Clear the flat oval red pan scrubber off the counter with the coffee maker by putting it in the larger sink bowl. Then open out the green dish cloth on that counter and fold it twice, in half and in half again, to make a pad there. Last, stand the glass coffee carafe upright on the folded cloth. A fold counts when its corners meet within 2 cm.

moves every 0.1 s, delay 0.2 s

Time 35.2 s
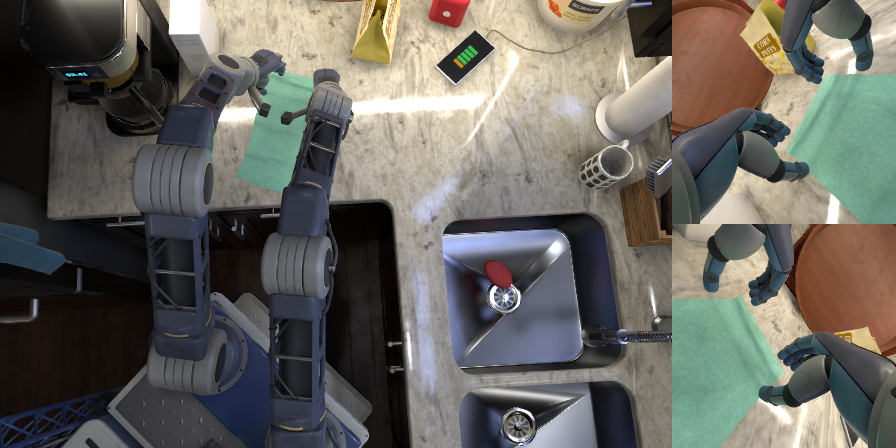C579 R489783376500600502497498600043t512511604i517567605m503567605r489568602e482708273 L461782385501600502444502417044t512489605i518433605m503432605r490432602e439685301

R500498499
hold
hold
R500498499
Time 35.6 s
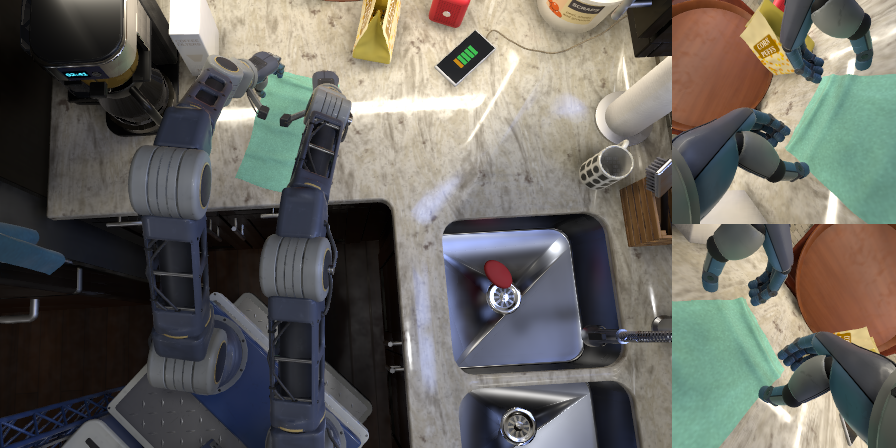C579 R489783376500600502497498600043t512511604i517567605m503568605r489568602e482708273 L461782385501600501444502417044t512489605i518433605m503432605r490432602e440685301

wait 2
R499500489500503500500 L497501489500497500500t501500500
R498503478500506500500t500502500i500499500r500499500 L494503478500494500500t501498500i500501500m500501500r500501500
R497505470500508500500t500501500m500499500 L492504471500491500500t500499500
R498506467499510500500 L491506469500489500500e481488487
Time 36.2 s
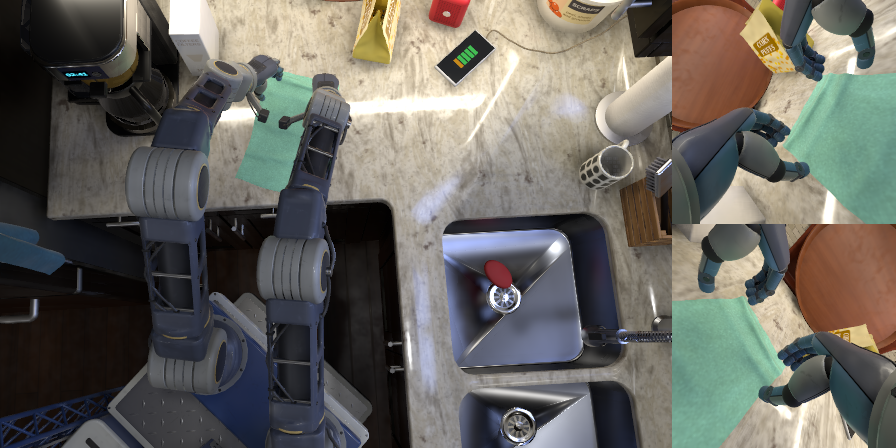C579 R489783371500600502501498600043t512511604i517567605m503568605r489568602e480704271 L460783380501600501448502415044t513489605i518433605m503432605r490432602e437683299

R497507470499508500500 L491508471499492500500
R498510477 L493511476
R499512484 L496512482
R499513491 L498512490
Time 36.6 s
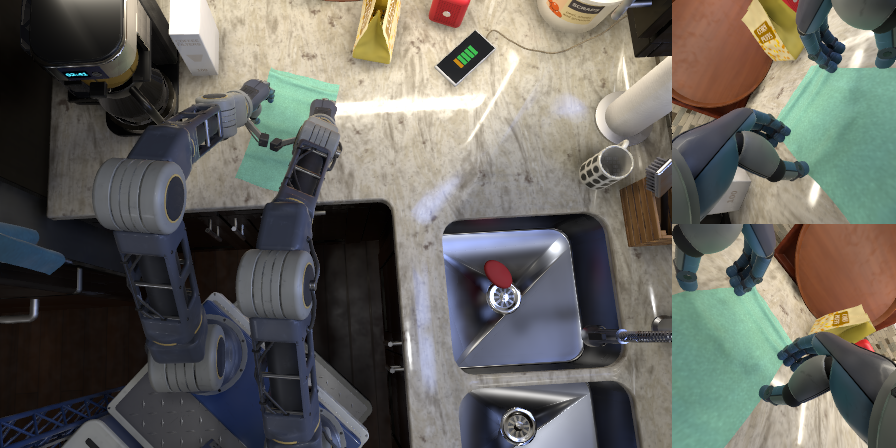C579 R488787359500600501512499599042t512512604i517566605m503567605r489567602e476696266 L456787369501600500458501409042t512488605i518433605m503433605r490433602e432679294

R500513496 L499512497
R500511499 L500511499
R500506499 L499507499
R500502499 L499502499
